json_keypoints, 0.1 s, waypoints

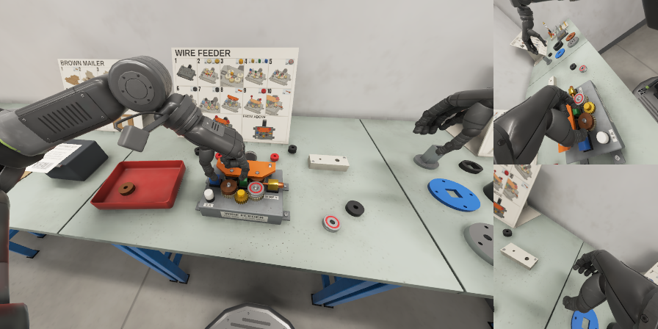R 527 -349 153, 1 14 -99, 100 4 2, 58, tips 15 11 124, 21 83 126, 4 83 125, -12 84 122, -27 85 109. L 405 94 106, 0 0 -100, -12 99 0, 29, tips 15 -17 124, 15 -77 125, 7 -44 74, -10 -40 66, -21 -39 60. Base. Head 8 35. Camera 170 11 393, 69 11 -72, 14 -99 -3
{"right": {"points": [525.4, -365.2, 272.3, 487.9, -350.1, 152.9, 565.6, -347.0, 154.1], "thumb": [15.1, 10.6, 124.5], "index": [21.0, 83.3, 125.5], "middle": [4.1, 83.4, 125.3], "ring": [-12.4, 83.9, 121.7], "little": [-27.3, 85.3, 109.3]}, "left": {"points": [405.4, 94.2, 226.0, 402.1, 118.3, 106.0, 408.1, 69.7, 106.0], "thumb": [14.7, -16.5, 124.5], "index": [15.0, -77.5, 125.3], "middle": [6.5, -43.6, 73.8], "ring": [-9.7, -40.3, 66.3], "little": [-21.1, -38.7, 60.0]}, "base": [0.0, 0.0, 0.000], "head": [0.140, 0.618]}

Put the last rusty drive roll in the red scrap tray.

{"right": {"points": [525.2, -364.3, 272.7, 487.9, -349.3, 153.1, 565.4, -346.4, 154.5], "thumb": [15.2, 10.3, 124.5], "index": [21.0, 82.9, 125.6], "middle": [4.0, 83.9, 125.3], "ring": [-12.4, 83.7, 121.7], "little": [-27.6, 86.3, 109.2]}, "left": {"points": [405.3, 94.4, 221.1, 402.1, 118.2, 101.0, 408.0, 70.1, 101.1], "thumb": [14.8, -16.4, 124.5], "index": [15.0, -76.6, 125.3], "middle": [5.7, -43.7, 73.3], "ring": [-9.8, -40.0, 65.7], "little": [-20.8, -38.6, 60.0]}, "base": [0.3, 0.0, 0.000], "head": [0.145, 0.624]}
